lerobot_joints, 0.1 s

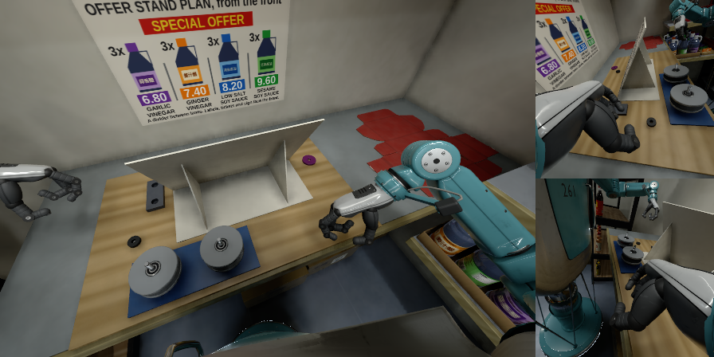R joints 14 49 -7 128 98 -93 -13, 271 -201 124, -44 16 -88, 35 94 0, 18, tips 17 24 107, 17 70 107, 7 43 74. L joints 46 63 -24 77 110 -94 -35, 430 390 164, -36 -30 -89, -64 77 0, 18, tips 17 -23 107, 17 -70 108, 6 -43 74. Torso joints 353. Base. Camera 130 -13 526, 65 -11 -75, -16 -99 0
{"right_j1.pos": 14.0, "right_j2.pos": 49.0, "right_j3.pos": -7.1, "right_j4.pos": 128.0, "right_j5.pos": 98.1, "right_j6.pos": -93.1, "right_j7.pos": -13.2, "right_grip.pos": 18, "right_thumb_x.pos": 17.2, "right_thumb_y.pos": 24.1, "right_thumb_z.pos": 106.6, "right_index_x.pos": 17.0, "right_index_y.pos": 70.1, "right_index_z.pos": 107.4, "right_middle_x.pos": 6.6, "right_middle_y.pos": 43.4, "right_middle_z.pos": 74.2, "left_j1.pos": 45.9, "left_j2.pos": 63.0, "left_j3.pos": -24.3, "left_j4.pos": 76.6, "left_j5.pos": 110.1, "left_j6.pos": -94.4, "left_j7.pos": -34.9, "left_grip.pos": 19, "left_thumb_x.pos": 17.0, "left_thumb_y.pos": -23.4, "left_thumb_z.pos": 106.8, "left_index_x.pos": 17.0, "left_index_y.pos": -70.2, "left_index_z.pos": 108.0, "left_middle_x.pos": 6.4, "left_middle_y.pos": -43.4, "left_middle_z.pos": 74.0, "t1.pos": 353.3, "forward.pos": 0.0, "left.pos": 0.0, "turn_left.pos": 0.0}

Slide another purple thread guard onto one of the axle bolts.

{"right_j1.pos": 14.1, "right_j2.pos": 48.9, "right_j3.pos": -7.1, "right_j4.pos": 127.9, "right_j5.pos": 98.0, "right_j6.pos": -93.1, "right_j7.pos": -13.2, "right_grip.pos": 18, "right_thumb_x.pos": 16.8, "right_thumb_y.pos": 23.3, "right_thumb_z.pos": 107.1, "right_index_x.pos": 16.3, "right_index_y.pos": 69.6, "right_index_z.pos": 107.3, "right_middle_x.pos": 6.6, "right_middle_y.pos": 43.4, "right_middle_z.pos": 74.3, "left_j1.pos": 46.3, "left_j2.pos": 62.8, "left_j3.pos": -24.6, "left_j4.pos": 76.2, "left_j5.pos": 109.8, "left_j6.pos": -94.7, "left_j7.pos": -34.9, "left_grip.pos": 19, "left_thumb_x.pos": 16.5, "left_thumb_y.pos": -22.5, "left_thumb_z.pos": 107.1, "left_index_x.pos": 16.6, "left_index_y.pos": -71.0, "left_index_z.pos": 107.5, "left_middle_x.pos": 6.3, "left_middle_y.pos": -43.5, "left_middle_z.pos": 73.9, "t1.pos": 353.2, "forward.pos": 10.9, "left.pos": -41.5, "turn_left.pos": 6.7}
